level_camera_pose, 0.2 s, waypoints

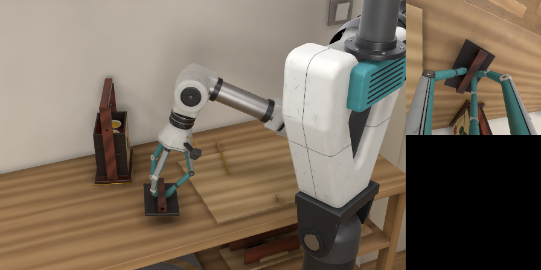R -126 814 1134, -32 95 -3, -94 -32 -10, 11, tips 0 -24 198, 4 4 199, -3 4 199. Base. Camera 878, -1 50 87, 100 1 0
R469703533468595497406468490011t500500500i500500500m500500500 B500500500

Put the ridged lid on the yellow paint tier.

R468696540468595497406468490020t500519494i477486488m523484487
